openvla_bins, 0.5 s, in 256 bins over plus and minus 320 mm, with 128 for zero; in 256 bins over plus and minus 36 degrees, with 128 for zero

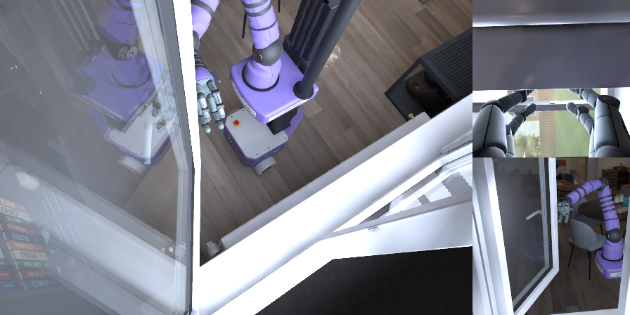R -57 -93 824, 33 90 -28, -8 33 94, 50, tips 18 -33 146, 18 33 146, -18 33 147, -18 -33 146. Camera 2098, 8 -33 -94

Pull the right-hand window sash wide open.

93 128 125 124 144 174 101 128 128 128 128 128 128 128 128 128 128 128 128
